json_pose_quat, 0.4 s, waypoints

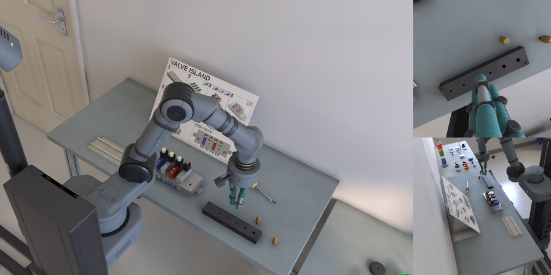R 378 -295 966, 0 -1 -100, 30 -95 1, 15. Base. Camera -434 -606 2087, 63 35 -69, 55 -83 7
{"arm": {"position": [0.378, -0.295, 0.966], "rotation": [0.005, 0.988, 0.152, 0.002], "gripper": 0.015}, "base": [0.000, 0.000, 0.000]}

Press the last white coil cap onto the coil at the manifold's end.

{"arm": {"position": [0.411, -0.151, 0.990], "rotation": [0.001, 0.958, 0.287, -0.002], "gripper": 0.000}}
